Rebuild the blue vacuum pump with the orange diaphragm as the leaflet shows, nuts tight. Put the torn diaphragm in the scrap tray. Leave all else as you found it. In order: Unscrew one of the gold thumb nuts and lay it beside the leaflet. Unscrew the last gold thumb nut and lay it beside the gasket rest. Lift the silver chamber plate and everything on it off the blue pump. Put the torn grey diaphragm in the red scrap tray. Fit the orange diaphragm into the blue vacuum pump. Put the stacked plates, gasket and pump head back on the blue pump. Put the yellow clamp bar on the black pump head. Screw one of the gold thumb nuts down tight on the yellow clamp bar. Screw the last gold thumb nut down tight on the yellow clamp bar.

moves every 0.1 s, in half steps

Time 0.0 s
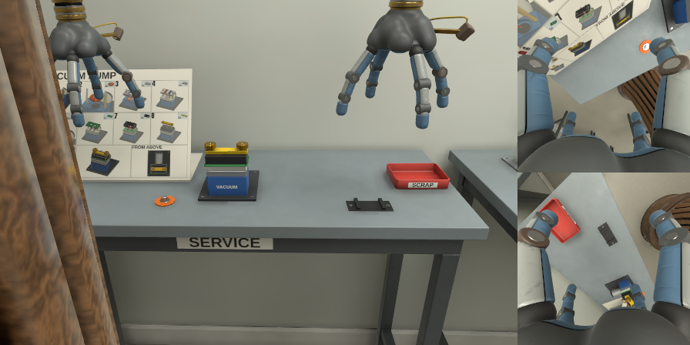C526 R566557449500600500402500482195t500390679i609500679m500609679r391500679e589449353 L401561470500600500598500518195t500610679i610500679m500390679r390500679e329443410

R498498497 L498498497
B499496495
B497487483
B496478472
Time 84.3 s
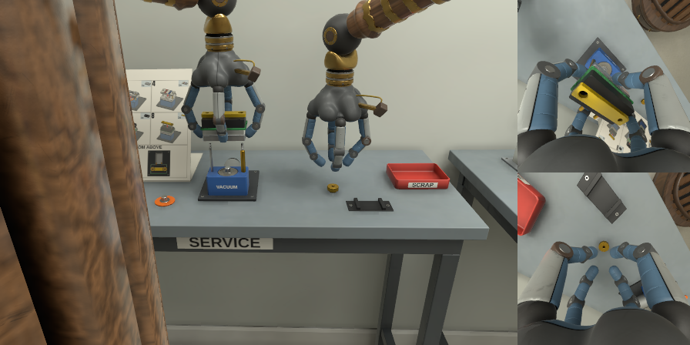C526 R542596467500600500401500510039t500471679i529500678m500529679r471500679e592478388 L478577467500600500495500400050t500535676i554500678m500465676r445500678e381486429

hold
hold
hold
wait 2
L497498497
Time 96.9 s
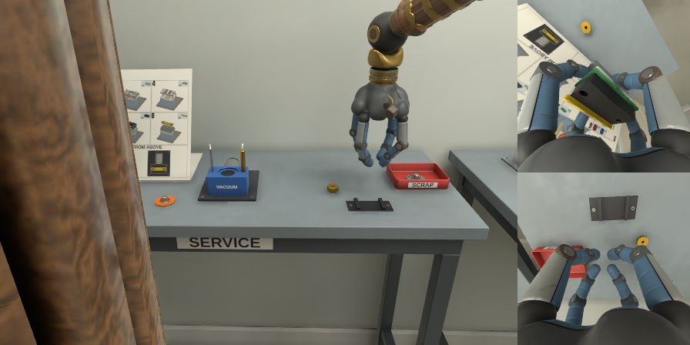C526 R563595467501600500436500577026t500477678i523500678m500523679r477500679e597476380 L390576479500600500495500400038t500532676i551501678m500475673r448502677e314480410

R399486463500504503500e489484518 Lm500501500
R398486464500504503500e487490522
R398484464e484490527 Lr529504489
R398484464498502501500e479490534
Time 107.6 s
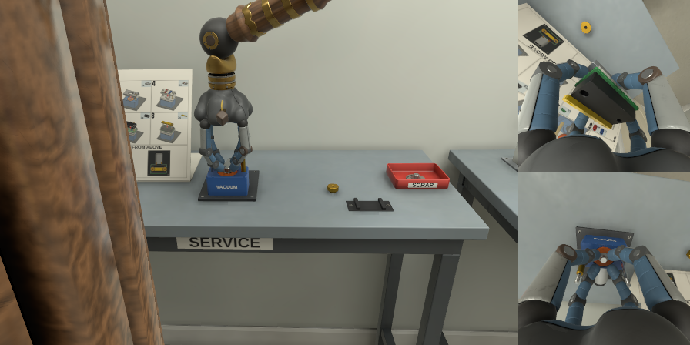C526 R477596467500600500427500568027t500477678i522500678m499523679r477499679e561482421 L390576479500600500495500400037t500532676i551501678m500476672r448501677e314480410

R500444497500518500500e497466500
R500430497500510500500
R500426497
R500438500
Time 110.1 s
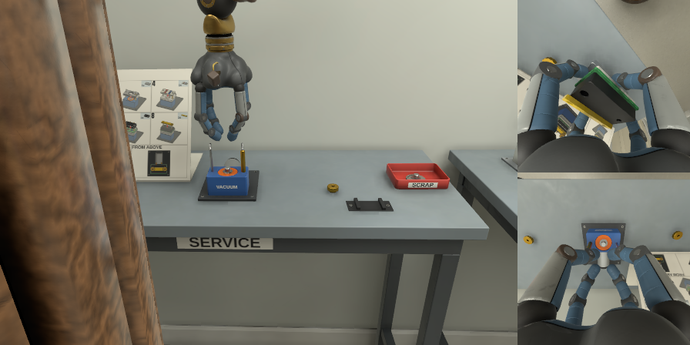C526 R478577467500600500432500574027t500476679i523500678m500523679r477500679e563470418 L389604454500600501495501400037t500532676i551501678m499476673r448501677e306494403

L501504473
L500500487
hold
hold
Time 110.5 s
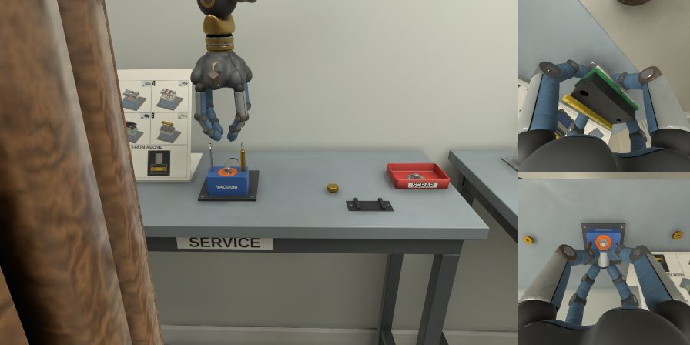C526 R478577467500600500432500574027t500476679i523500678m500523679r477500679e563470418 L389605451500600501495501400037t500532676i551501678m499476673r448501677e305494402

hold
L500500497
L500504497
L500508497
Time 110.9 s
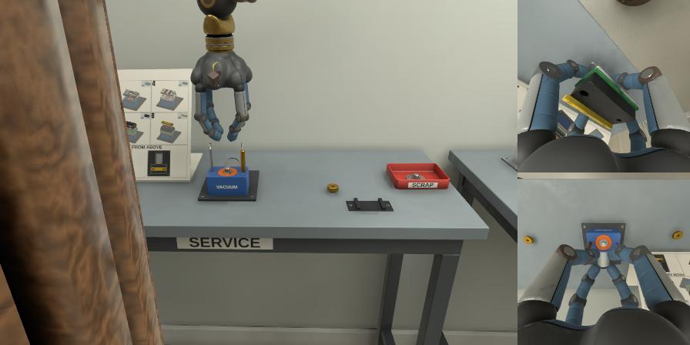C526 R478577467500600500432500574027t500476679i523500678m500523679r477500679e563470418 L389606451500600500495500400037t500532676i551501678m499476673r448501677e305495402

L499510498
L500508497
L500504497
L500500497r528503490
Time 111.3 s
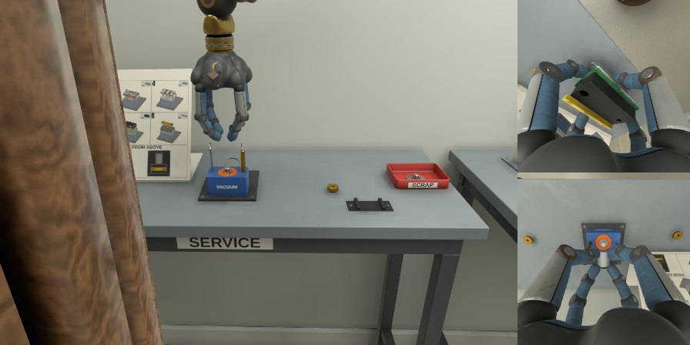C526 R478577467500600500432500574027t500476679i523500678m500523679r477500679e563470418 L389608451500600500495500400037t500533676i551501678m499476673r448502677e305497402

hold
hold
Lt500498499i476502491m500496502r521504494
L502500499t500501500i482501494m500491504r516504496
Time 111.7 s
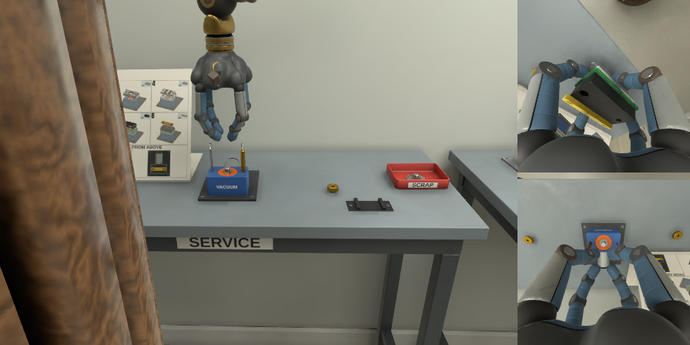C526 R478577467500600500432500574027t500476679i523500678m500523679r477500679e563470418 L389608451501600500495501400038t500533677i551501678m500476673r448502677e305497402

Lt500503500i487500496m500489504r512502497
L499500498t500503501i493499498m501492502r506499499
Lt500505501i499498500m501492502r500497500
L500498497t500504501
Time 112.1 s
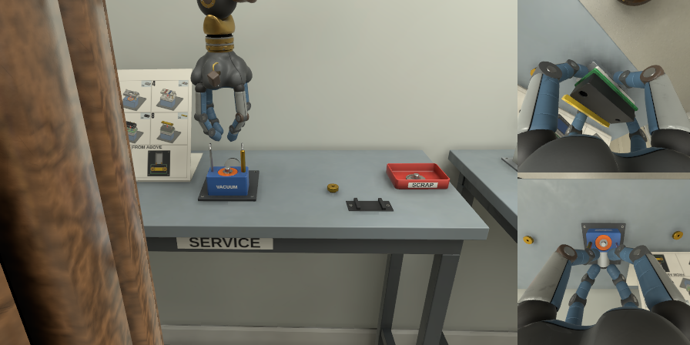C526 R478577467500600500432500574027t500476679i523500678m500523679r477500679e563470418 L389609451500600500495500400056t500539678i551501678m500463677r447501678e305497402

L500500497t500502500
L500502497r501499500
Lm500499500
hold
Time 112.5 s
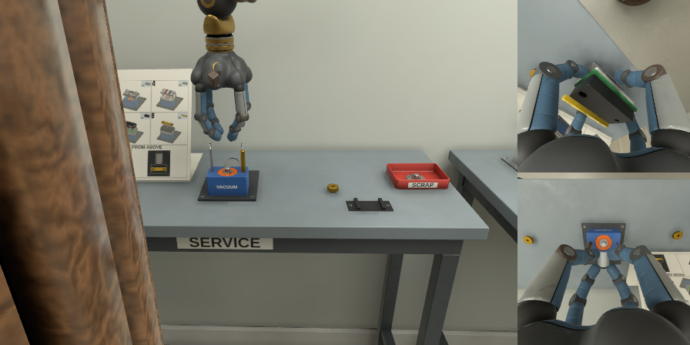C526 R478577467500600500432500574027t500476679i523500678m500523679r477500679e563470418 L389610451500600500495500400059t500539678i551500678m500460678r446500678e306498402

hold
hold
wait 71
L500496500
L500494500
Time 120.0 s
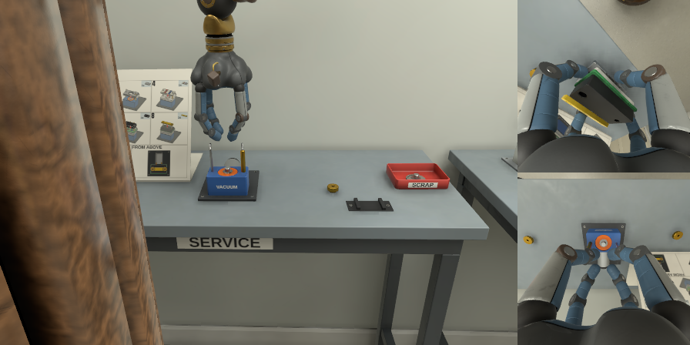C526 R478577467500600500432500574027t500476679i523500678m500523679r477500679e563470418 L389610451500600500495500400060t500539678i551500678m500460678r446500678e306498402

L501494502500498500500
L503496503
L504496505500498500500
L502496506
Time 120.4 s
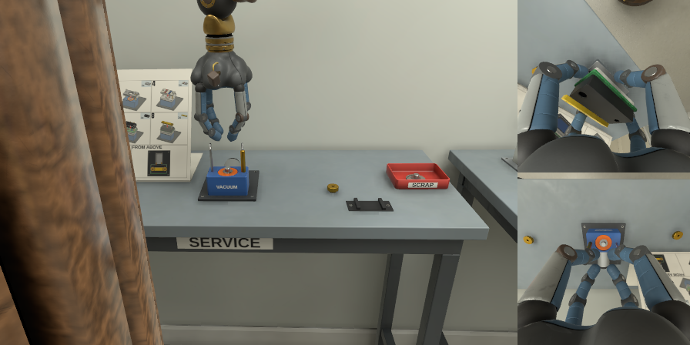C526 R478577467500600500432500574027t500476679i523500678m500523679r477500679e563470418 L390609452500600500497500400060t500539678i552500678m500460678r446500678e306498403

L502498506500498500500t500507501i502500500m500494500r498500500
Lt500518501i509500500m500483501r492500500
L502496499t500524501i513500500m500476501r489500500
Lt500518500i512500500m500480500r490500500
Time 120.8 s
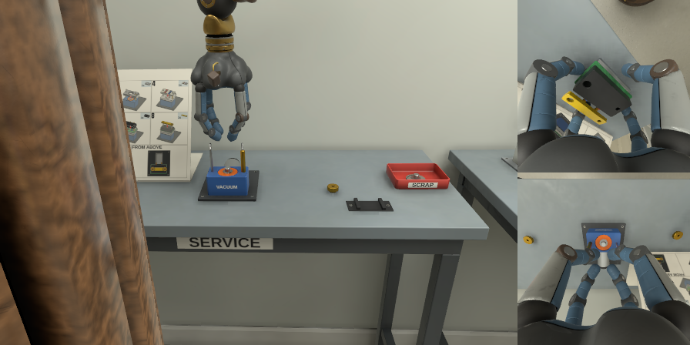C526 R478577467500600500432500574027t500476679i523500678m500523679r477500679e563470418 L390609453500600500497500400100t500560679i562500679m500441679r438500679e307498403

Li508500500
Li503500500r498500500
Lm500499500
Li499500500
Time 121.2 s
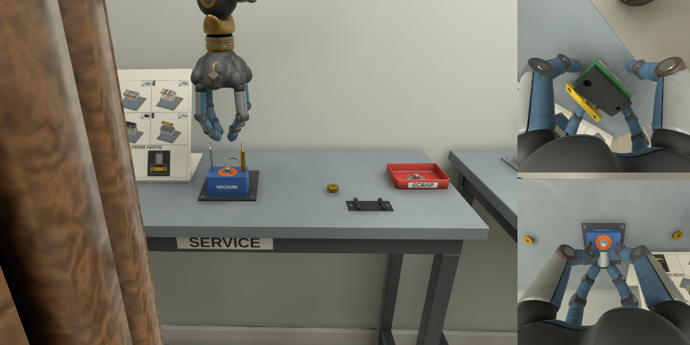C526 R478577467500600500432500574027t500476679i523500678m500523679r477500679e563470418 L390609453500600500497500400113t500566679i567500679m500433679r434500679e307498404

L500500497
L500502497
hold
hold
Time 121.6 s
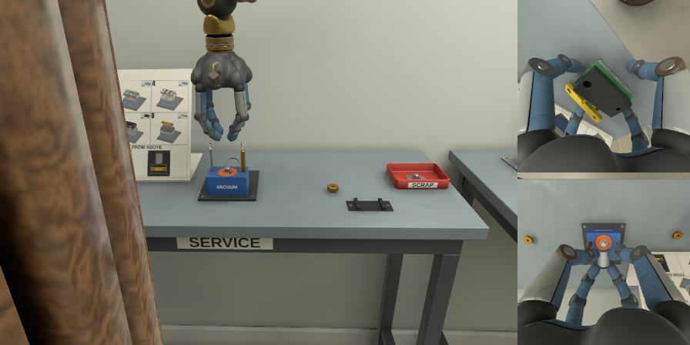C526 R478577467500600500432500574027t500476679i523500678m500523679r477500679e563470418 L390609453500600500497500400113t500566679i566500679m500434679r434500679e307498404

L499500498
L499502498
L500502497
L500502497e508498506
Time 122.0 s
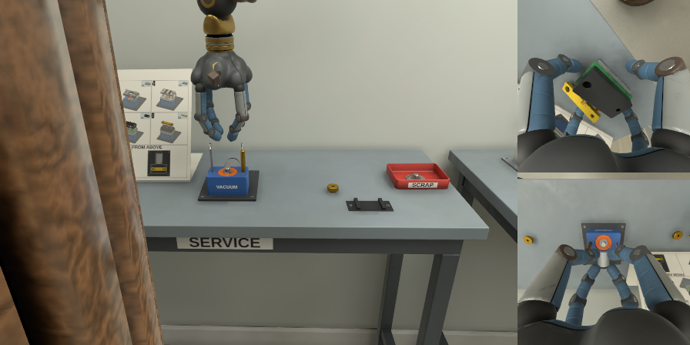C526 R478577467500600500432500574027t500476679i523500678m500523679r477500679e563470418 L390610453500600500497500400112t500566679i566500679m500434679r434500679e307499404

hold
hold
hold
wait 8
L500494506
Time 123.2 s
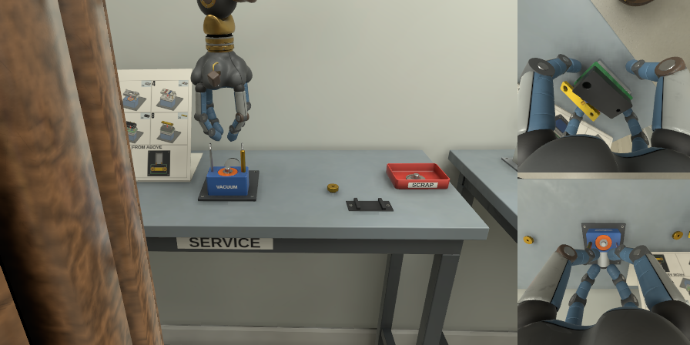C526 R478577467500600500432500574027t500476679i523500678m500523679r477500679e563470418 L390610453500600500497500400112t500566679i566500679m500434679r434500679e307498404

L500488513
L501472510
L500454500
L497446487
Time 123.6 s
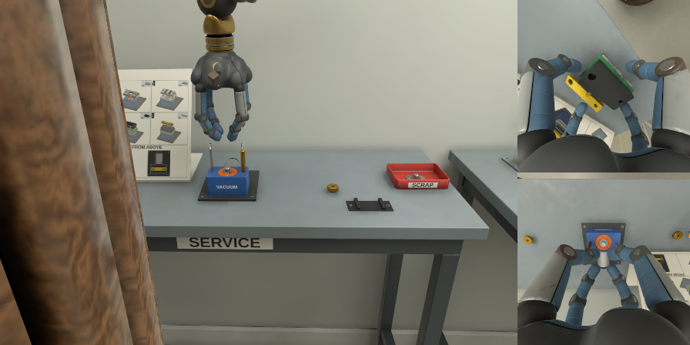C526 R478577467500600500432500574027t500476679i523500678m500523679r477500679e563470418 L390605455500600500497500400112t500566679i566500679m500434679r434500679e307495404

L493448474e484466490
L485468452e477474483
L479488436e469488474
L479500436
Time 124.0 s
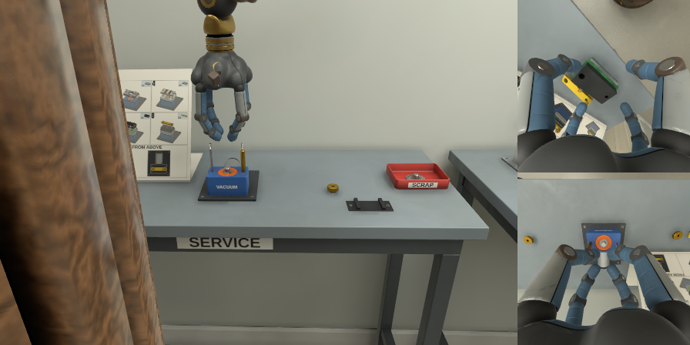C526 R478577467500600500432500574027t500476679i523500678m500523679r477500679e563470418 L387597446500600501497501400112t500566679i566500679m500434679r434500679e301489399

L484504448
L492512470
L498518489
L500512503
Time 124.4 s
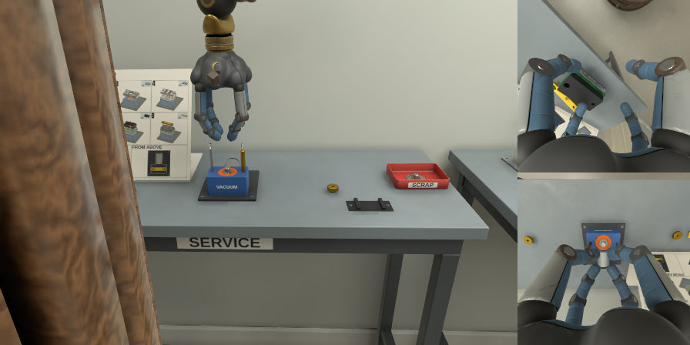C526 R477577467500600500432500574027t500476679i523500678m500523679r477500679e563470418 L385600439500600500497500400112t500566679i566500679m500434679r434500679e298491396

L499504511
L500498516
L502498517
L502500517e513500512
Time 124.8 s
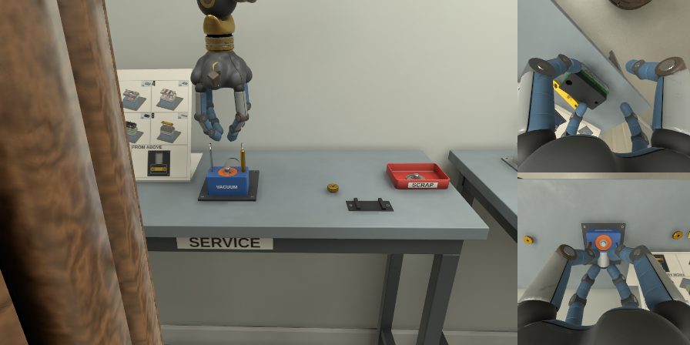C526 R478577467500600500432500574027t500476679i523500678m500523679r477500679e563470418 L385600442500600500497500400112t500566679i566500679m500434679r434500679e299491397

L502500517e513500512
L500498518e512502511
L503498519e512504511
L508498522
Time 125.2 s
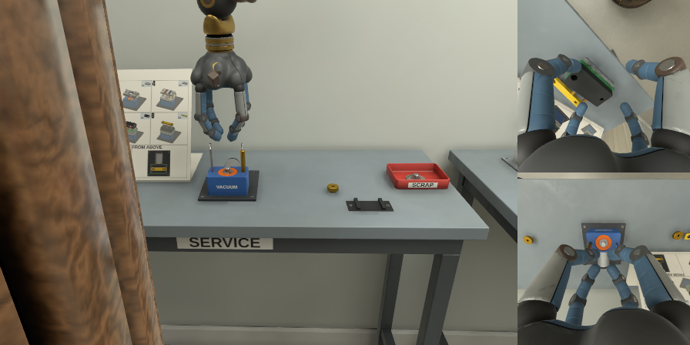C526 R478577467500600500432500574027t500476679i523500678m500523679r477500679e563470418 L385600446500600500497500400112t500566679i566500679m500434679r434500679e301491399

L515498524
L520498523
L517498517
L509498508
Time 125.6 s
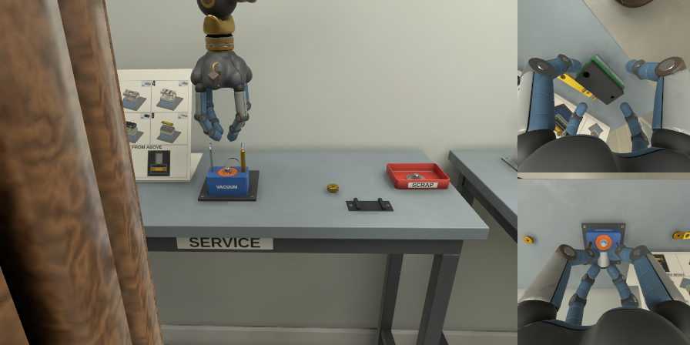C526 R478577467500600500432500574027t500476679i523500678m500523679r477500679e563470418 L389600452500600500497500400112t500566679i566500679m500434679r434500679e305492403

hold
hold
hold
hold
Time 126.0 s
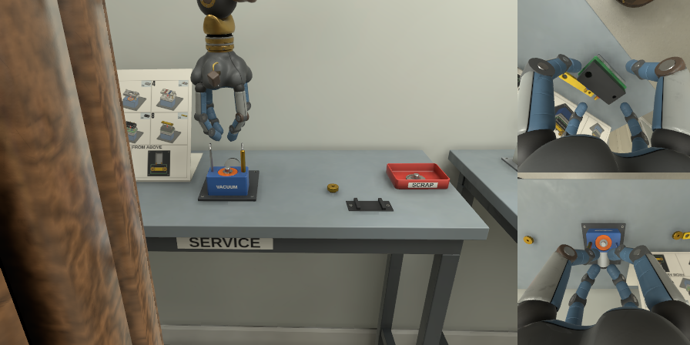C526 R478577467500600500432500574027t500476679i523500678m500523679r477500679e563470418 L389600452500600500497500400112t500566679i566500679m500434679r434500679e305492403

R508500503500498500500t500497500i503500501m500503501r497500500 L499510498
R518500508500492500500t500492500i509500501m500509501r492500500 L499522496
R534500518500482500500m500508500 L499534496e510522505
R548502525502474499500 L499540496t500497500i497500500m500503500r503500500e510524505
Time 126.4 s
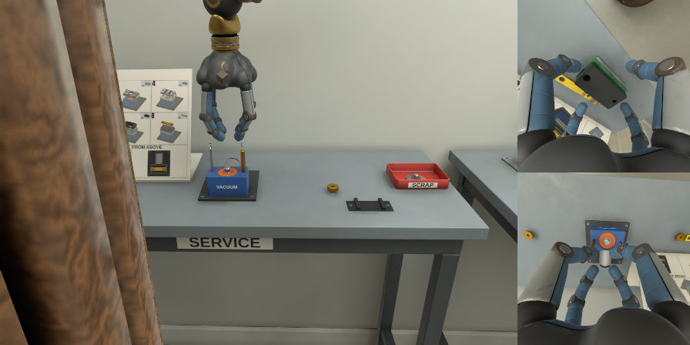C526 R482577470500600500427500569040t500470679i530500679m500530679r471500679e565470417 L389605452500600500497500400112t500566679i566500679m500434679r434500679e306495403

R563504524502470499500i502500500 L500536497t500492500i492500500m500508500r508500500e508526503
R571504521500468500500 L500526497t500488500i488500500m500512500r512500500e508522503
R576502514500466500500 L500510497t500488500i488500500m500512500r512500500e505508503
R577502507500466500500 Lt500488500i501500500m500512500r512500500
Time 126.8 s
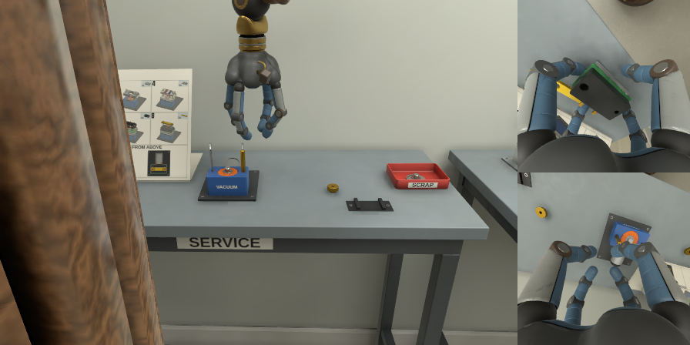C526 R497578474500600500413500549043t500469679i531500679m500532679r469500679e572471411 L389611452500600500497500400089t500554679i557500679m500445679r444500679e307498403

R578502499502466499500 Lt500488500m500512500r499500500
R577504491502466499500e537500463 Lt500488500m500512500
R576504484500466500500e535496461 Lt500488500m500512500
R575502483500466500500 Lt500495500m500512500r499500500
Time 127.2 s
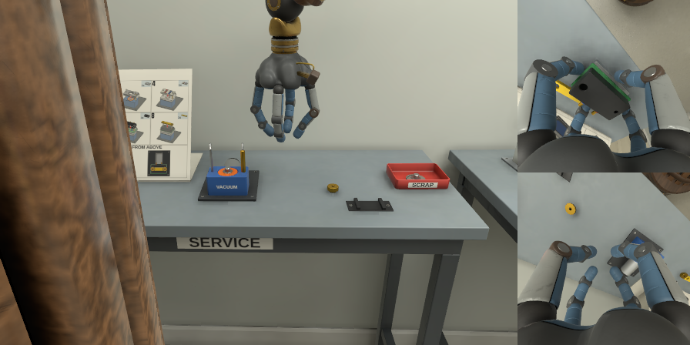C526 R514579473500600500403500524043t500469679i531500679m500532679r469500679e581471402 L389611452500600500497500400059t500538679i560500679m500459679r443500679e307498403

R575504480502466499500 Lt500495500m500505500
R574508478500466497500 Lt500499500i499500500r501500500
R571516481499466498500e525510468 Lt500496498i494500499m500504498r506500499
R567528482500466500500e522514470 Lt500493497i489500498m500510496r511500498
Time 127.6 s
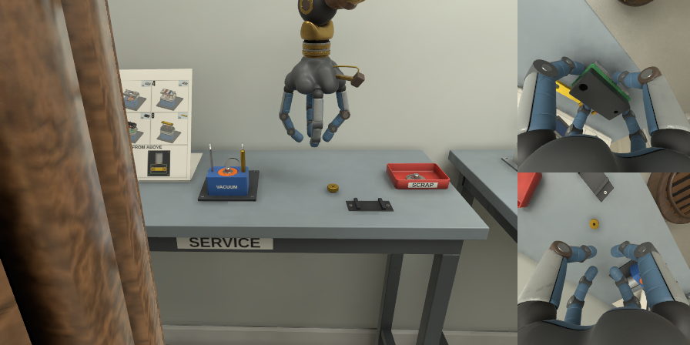C526 R529581470500600500400500501043t500469679i531500679m500532679r469500679e589473392 L389611452500600500497500400053t500536679i560500679m500464679r443500679e307498403

R557542483500466500500e519526476 Lt500492497i489500498m500511496r511500498
R544554486502466499500e511536488 Li489500497m500510495r512500497
R529560491502468499500e501536502 Lt500493497i488499497m500511495r513500496
R513556494500472500500e497536508 Lt500493497i487499497m500512495r514499496
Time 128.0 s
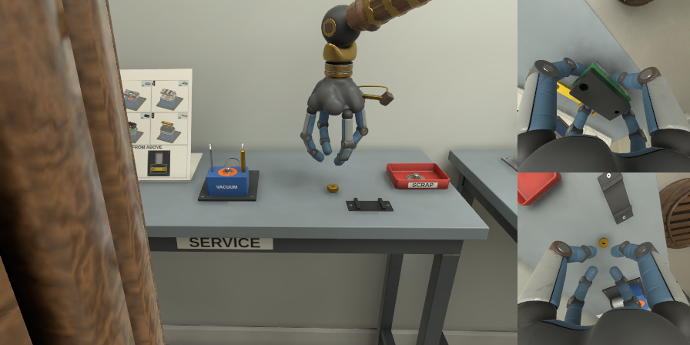C526 R541593467500600500404500472043t500469679i531500679m500532679r469500679e593479387 L389611452500600500497500400047t500533678i557501678m500467678r446501678e307498403

R505540496502480499500e495532510 Le504504502
R500522497502488499500 Lt500493497
R497510497
R497502497
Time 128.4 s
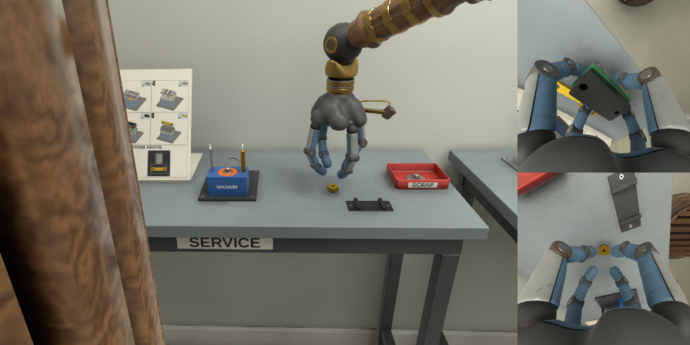C526 R542600467500600500408500462043t500469679i531500679m500532679r469500679e593483387 L389611452500600500497500400046t500533678i557501678m500467677r446500678e307498403

hold
hold
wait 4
L498500494i487498497m500511496
L498500489
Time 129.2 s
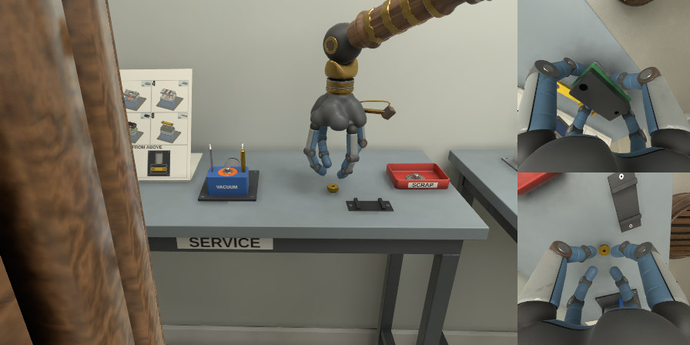C526 R542600467500600500407500462043t500469679i531500679m500532679r469500679e593483387 L389611452500600500497500400046t500533677i557500678m500467678r446500678e307498403

L497500484
L497500481
L498500483
L498500486
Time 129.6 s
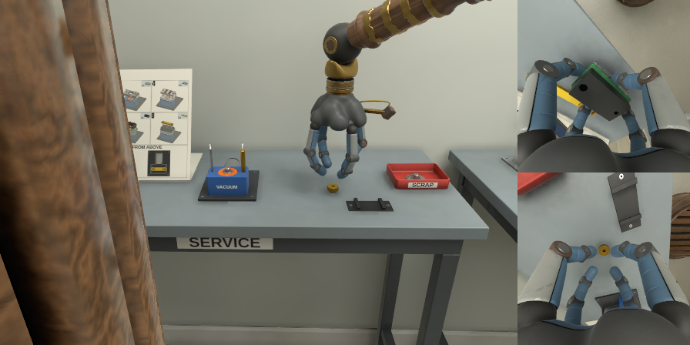C526 R542600467500600500407500462043t500469679i531500679m500532679r469500679e593483387 L389611449500600500497500400046t500532677i557500678m500466678r446500678e305498402

Lr514498496
hold
hold
Lt500497499i493499499m500506498r507499499
